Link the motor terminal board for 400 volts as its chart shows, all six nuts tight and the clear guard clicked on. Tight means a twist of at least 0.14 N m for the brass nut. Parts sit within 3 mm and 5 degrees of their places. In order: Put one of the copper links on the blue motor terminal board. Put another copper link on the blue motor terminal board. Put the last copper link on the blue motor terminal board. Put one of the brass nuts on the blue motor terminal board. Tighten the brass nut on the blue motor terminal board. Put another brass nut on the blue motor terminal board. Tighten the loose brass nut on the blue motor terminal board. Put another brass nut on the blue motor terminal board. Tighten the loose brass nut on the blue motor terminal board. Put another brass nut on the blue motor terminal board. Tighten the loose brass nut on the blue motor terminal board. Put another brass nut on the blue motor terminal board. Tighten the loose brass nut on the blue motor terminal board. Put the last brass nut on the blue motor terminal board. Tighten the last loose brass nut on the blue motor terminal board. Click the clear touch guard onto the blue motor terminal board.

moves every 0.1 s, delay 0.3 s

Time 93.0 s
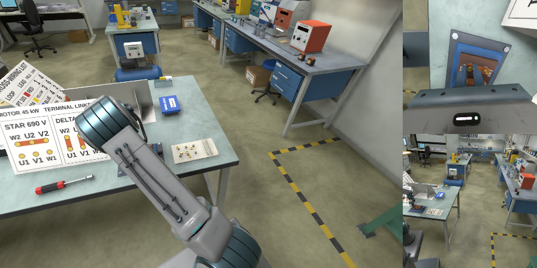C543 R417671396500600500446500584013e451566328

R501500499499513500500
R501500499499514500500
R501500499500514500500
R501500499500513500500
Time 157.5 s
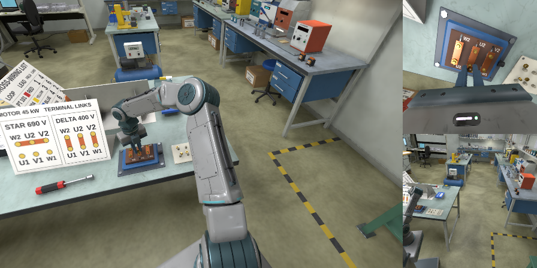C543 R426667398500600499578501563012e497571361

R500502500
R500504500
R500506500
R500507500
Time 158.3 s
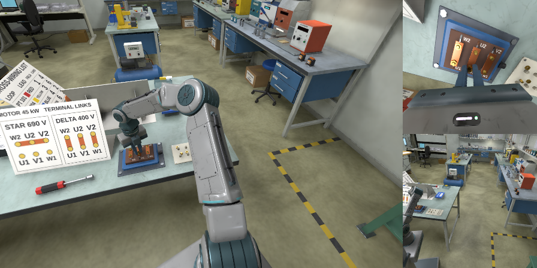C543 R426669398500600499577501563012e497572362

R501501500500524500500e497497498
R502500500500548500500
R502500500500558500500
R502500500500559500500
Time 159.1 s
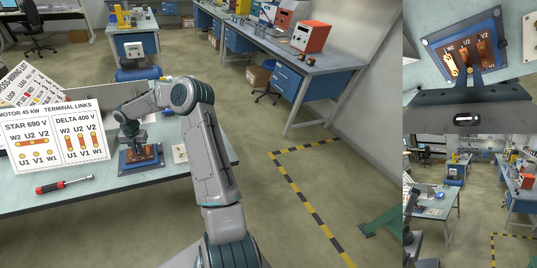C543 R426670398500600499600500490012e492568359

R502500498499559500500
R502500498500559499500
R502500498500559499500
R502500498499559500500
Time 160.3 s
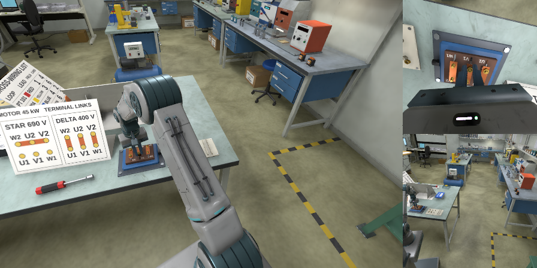C543 R427670398500600499409500459012e473559343

R500501500500559500500
R500501500500559500500
R500501500500559500500
R500501500500556500500
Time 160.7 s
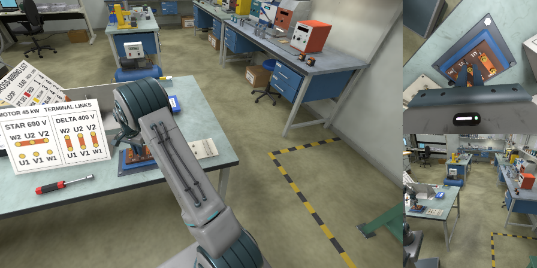C543 R426670398500600500410500544012e467560338

R500501500500546500500
R501501500500533500500
R501501500500517500500
hold
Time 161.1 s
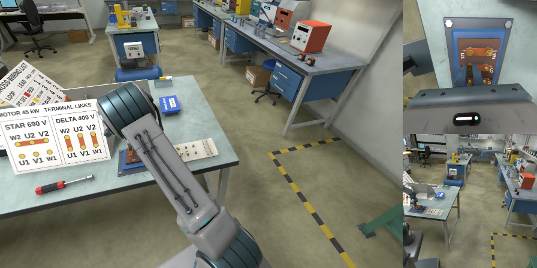C543 R426670398500600500475500597012e460561334

R501501500499501500500
hold
hold
R501501500500499500515
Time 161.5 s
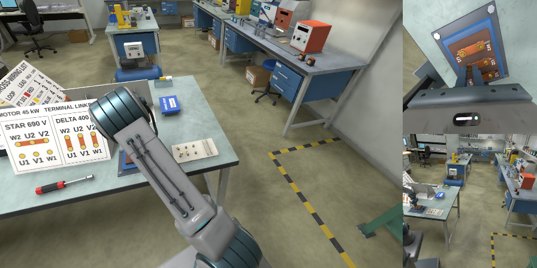C543 R426670399501600500506500600012e457562332

R501501500500499500509
hold
hold
R499500499500496500500
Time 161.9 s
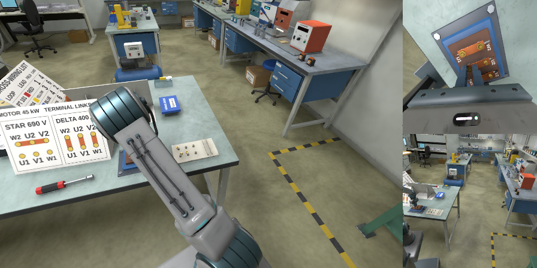C543 R426670399500600500506500600012e457562332

R500500499500475500500
R501499499500453500500
R502499500500442500500
R501499500500440500500
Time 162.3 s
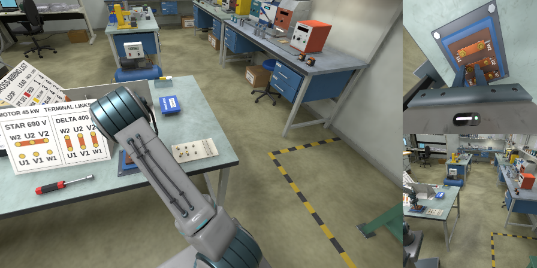C543 R426670398501600500499500600021e458562333

R501500500500440500500
R501500500500440500500
R500499500500440500500
R500499501500440500500
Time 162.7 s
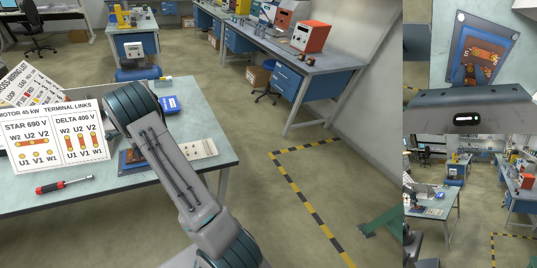C543 R427670398500600499424501565021e465560338

R500500501500440500500e518501514
R500500500500440500500
R500500500500440500500
R500500499500440500500
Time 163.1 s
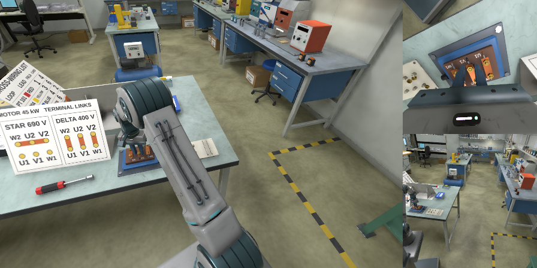C543 R427670398500600499400500493021e470560341

R500500500500440499500
R501500500500440499500
R500500500500440500500
R500500500500440500500
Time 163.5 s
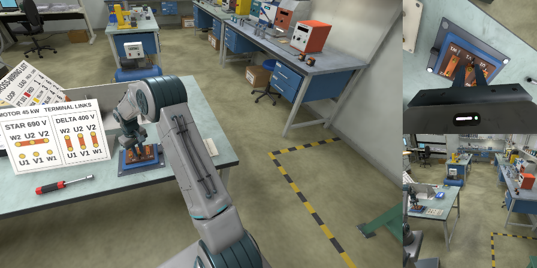C543 R427670398500600499444499417021e478561347

R500500500500441500500
R500500500500441500500e518509514
R500500500500440500500
R501500500500440500500
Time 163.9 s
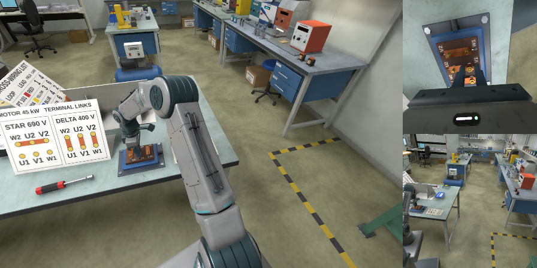C543 R427670398501600499529499404021e483563351

R500500500500440500500
R500500499500441500500
R500500500500447500500
R500500500500456500487
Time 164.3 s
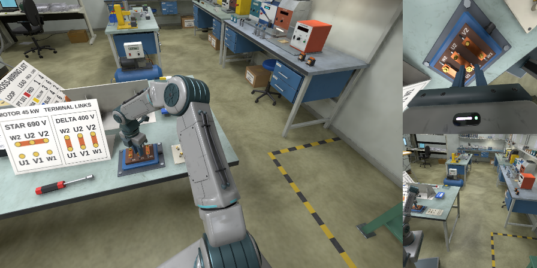C543 R426670398500600499593499463021e491567357

R500500500500474500500
hold
hold
R500500500500504500495
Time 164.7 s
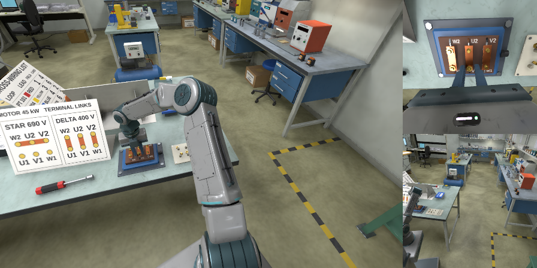C543 R426670398500600499592500539013e496570361

R500500500500525500500
R500500500500548500500
R501500500500558500500
R501500500500560500500
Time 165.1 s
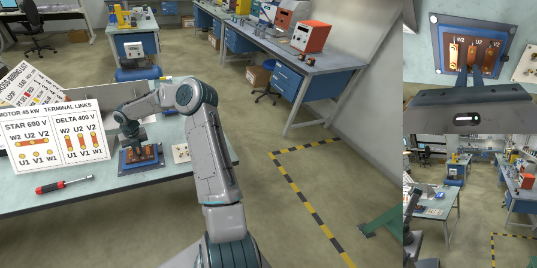C543 R426670398500600499591500540012e495570360

R501500500500560500500
R501500500500560500500e488493491
R501500500500560500500
R502500500500560500500
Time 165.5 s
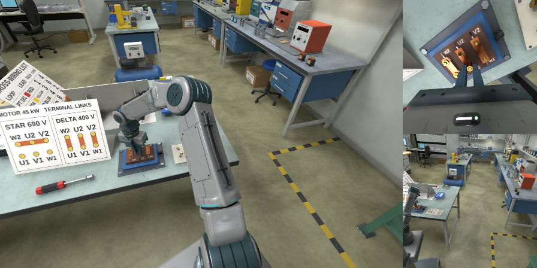C543 R426670398500600499595500468012e491566357

R502500500500560499500
R502500500499560499500
R502501499499560500500
R502501499500560500500
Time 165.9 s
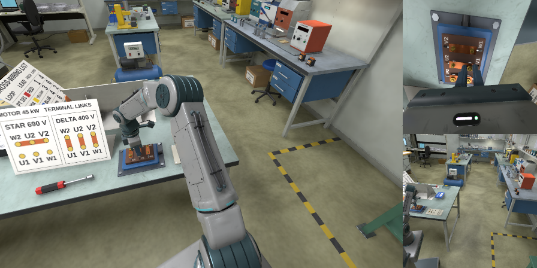C543 R426670398499600499534500406012e485563352

R502501499500560499500
R502501499499560499500
R502501499499560500500
R502501499500560500500
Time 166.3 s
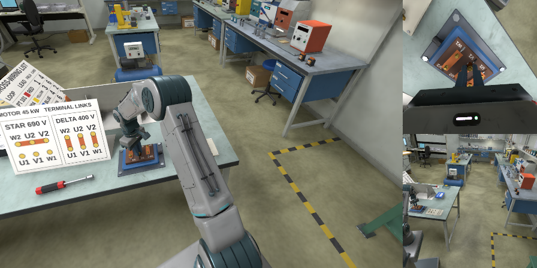C543 R426670398500600500439499421012e476560346

R502501499500560499500
R502501499499560499500
R501501499499560500500
R501501499500560500500
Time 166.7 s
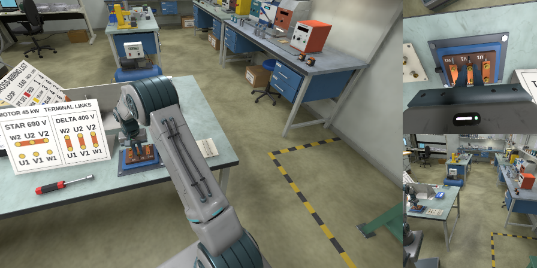C543 R427670398500600500401500487012e471560342

R501501499500560500500
R501501499500559500500
R501501499500553500500
R501501499500544500500
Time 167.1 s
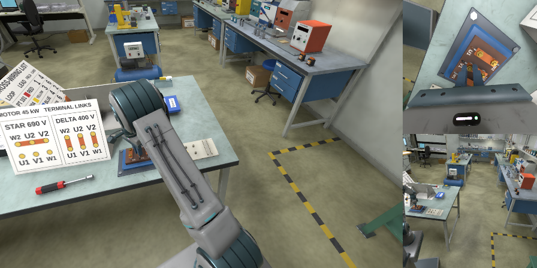C543 R427670399500600500428500569012e464560337

R501501500500526500500
hold
hold
hold
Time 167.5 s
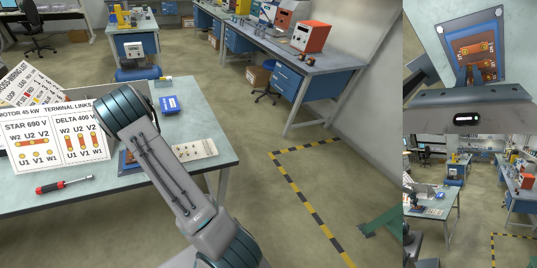C543 R427670399500600500498500600012e458561333

R500501500499500499514
R500501500499500499509
R500500500500499500500
hold
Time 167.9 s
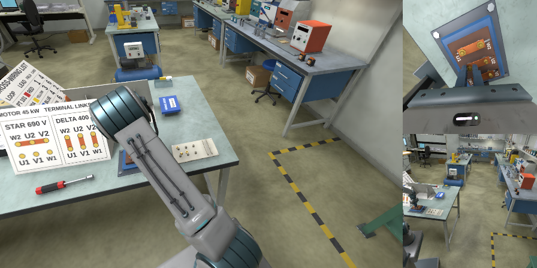C543 R427670399500600500506500600012e457562332

R500499500500486500500
R500500500500463500500
R500500500500446500500
R501500500500441500500
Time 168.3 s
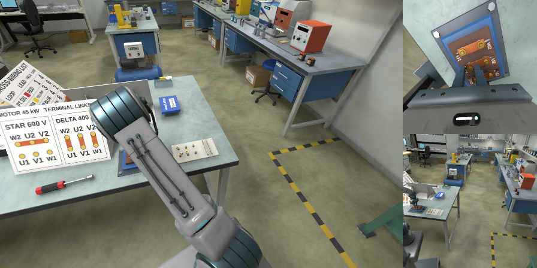C543 R427670398501600499503500600021e457562332

R500500500500440500500
R500500500500440500500
R500499500500440500500
R500499500500440500500e519499514
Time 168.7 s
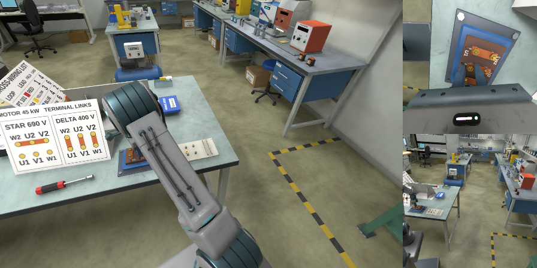C543 R427670398501600500432501573021e462560336

R500500500500440500500
R500500500500440500500
R500500500500440499500
R500500500500440499500
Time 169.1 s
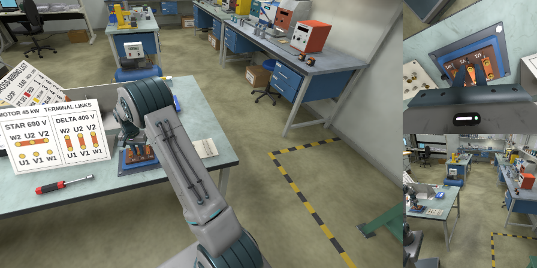C543 R427670398500600500400500493021e470560341

R500500500500440500500
R500500500499440500500
R500500500500440500500
R500500500500440500500
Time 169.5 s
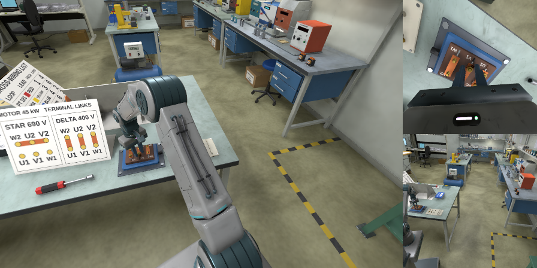C543 R427670398501600500443500418021e476560346

R500500500500440500500
R500500500500441500500
R500500500500441500500e517509513
R500500500500440500500
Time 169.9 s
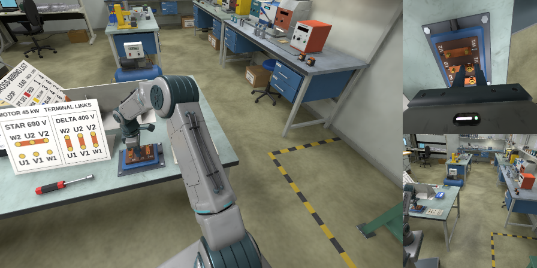C543 R426670398500600499529499404021e483562351

R501500500500440500500
R500500500500440500500
R500500499500444500500
R500500500500450500500
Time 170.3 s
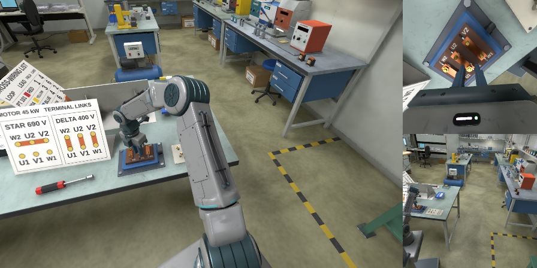C543 R426670398500600499593499463021e490566356

R500500500500465500487
R500500500500484500500
R500500500500496500500
hold
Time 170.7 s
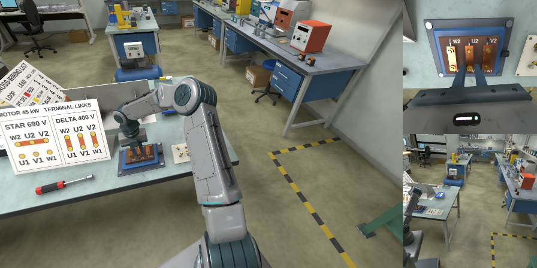C543 R426670398500600499592500539021e495570361

R501500500500514500495
R501500500500537500500
R501501500500554500500e490491492
R501501500500560500500
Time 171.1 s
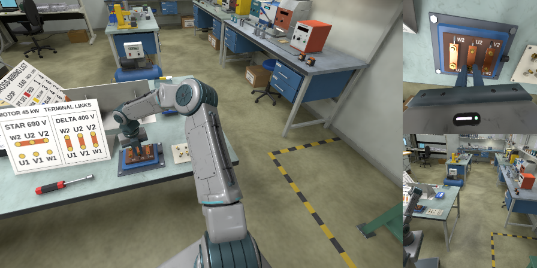C543 R426670398500600499592501539012e495571361

R501501500500560500500
R501501500500560499500
R501501500500561499500
R501501500500561500500
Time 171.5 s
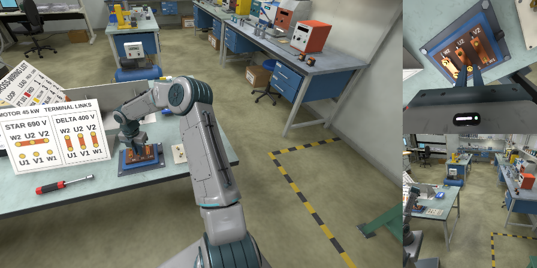C543 R426670398500600499591500458012e490567357

R501501500500560500500
R502501499500560500500
R502501499499560499500
R502501499499560499500
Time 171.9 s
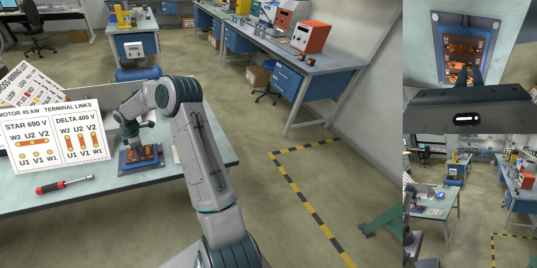C543 R426670398500600499534499406012e485564353

R502501499500560499500
R502501499500560500500
R502501499500561500500
R502501499499561500500
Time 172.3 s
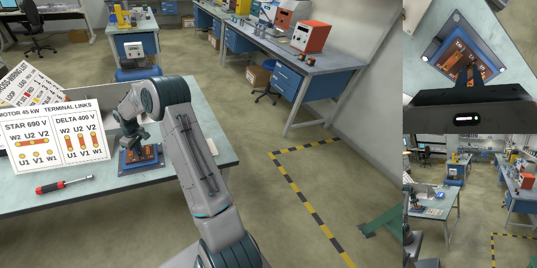C543 R426670398500600499448499414012e479561348

R502501499499560500500
R501501499499560500500
R501501499499560500500
R501501499500560499500
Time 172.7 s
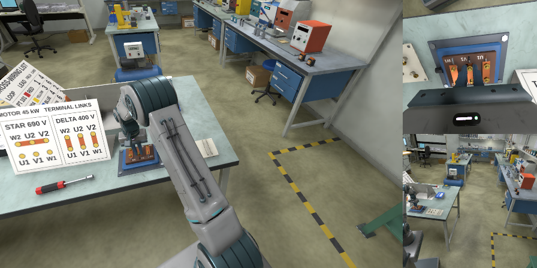C543 R427670398500600500401500487012e472560342

R501501499500560499500e486502490
R501501499500560500500
R501501499500556500500
R501501499500550500500
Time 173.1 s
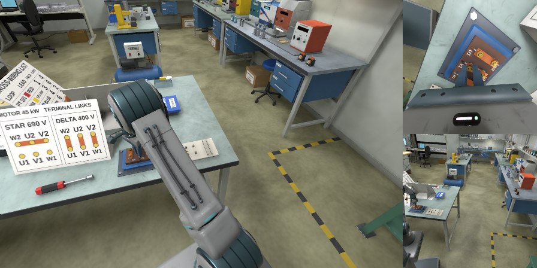C543 R427670399501600500428501569012e465560337

R501501499500535500500
R501501500500516500500
hold
hold
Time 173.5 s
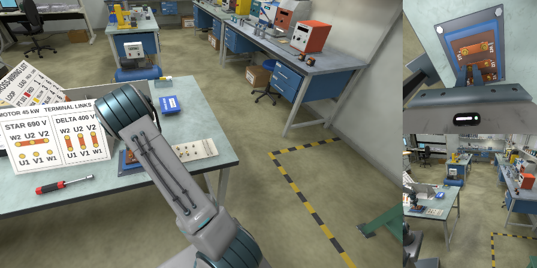C543 R427670399500600500498500600012e459561333

R501501500500500500514
R501501500500500500509
R500500500500496500500
R499500499500475500500
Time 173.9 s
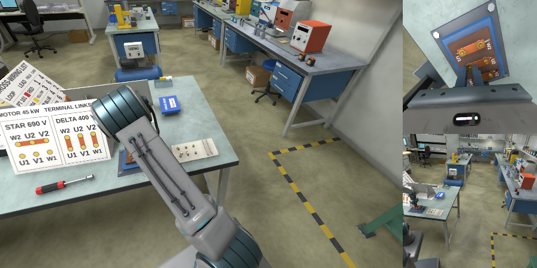C543 R427671399500600500506500600015e458562333

R500500500500452500500
R500499500500442500500
R500499500500440499500
R500500500500440499500
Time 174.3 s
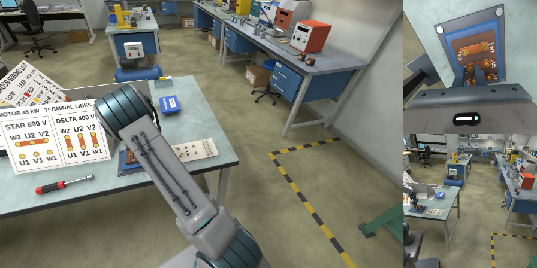C543 R427671398500600500481500598021e459561334

R500500500500440500500
R500500500500440500500
R500499500500440500500
R500500500500440500500
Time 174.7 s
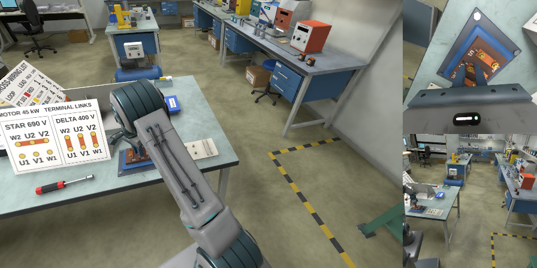C543 R427671398501600500412501547021e465560338

R500500500499440500500
R500500500500440499500
R500500500500440500500
R500500499500440500500
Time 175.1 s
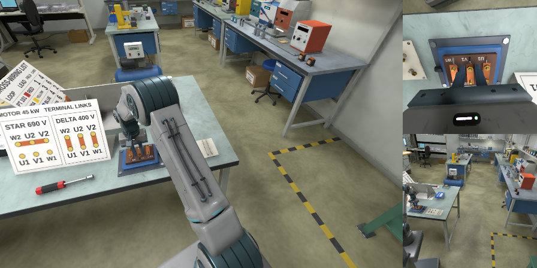C543 R427671398500600499413500450021e474560344

R501500500500440500500
R500500500500440500500e517507514
R500500500500440500500
R500500500500440500500
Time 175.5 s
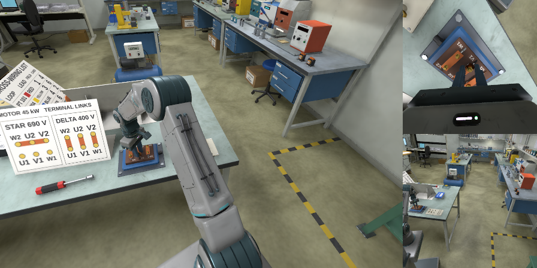C543 R427671398500600499474499403021e479561348

R500500500500440500500
R500500500500440500500
R501500500500441500500
R500500500500441500500
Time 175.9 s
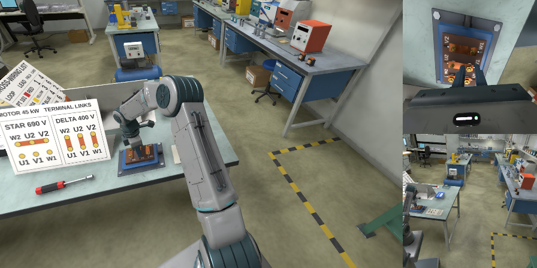C543 R427670398500600499559499419021e486564353

R500500500500441500500
R500500500500447500500e513511511
R500500500500456500487
R500500500501474500500
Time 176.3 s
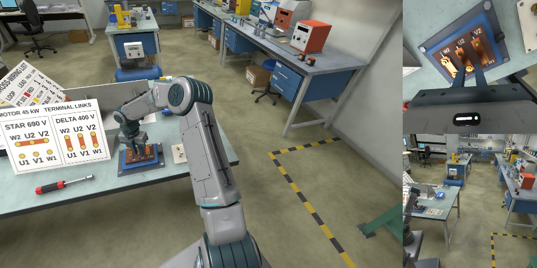C543 R426670398500600499600500495021e492568358

hold
R500500500500499500500
R500500500499504500495
R500500500500525500500
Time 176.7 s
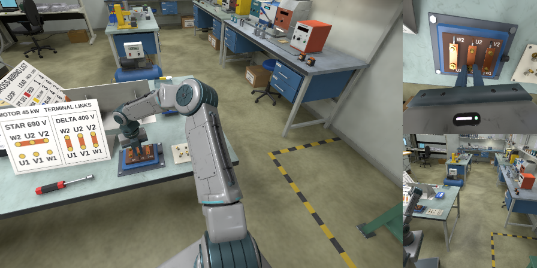C543 R426670398500600499589500546012e496571362

R500500500500548500500
R500500500500558500500
R501500500500560500500
R501500500500560500500
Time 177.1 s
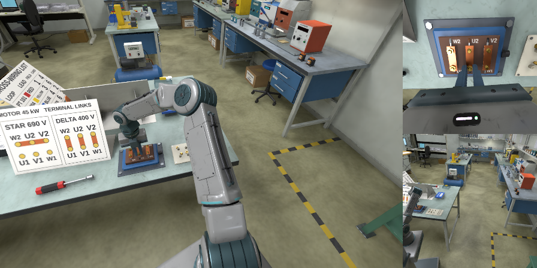C543 R426670398500600499597500523012e495571361

R501501500500560500500
R501501500500560500500
R502501500500560499500e487493489
R502501500500560499500
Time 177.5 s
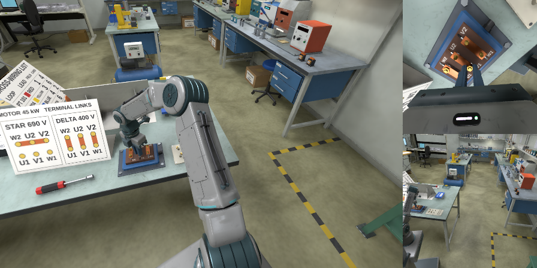C543 R426671398500600499579500439012e489566356

R502501499500560499500
R502501499500560500500
R502501499499560500500
R502501499499560500500
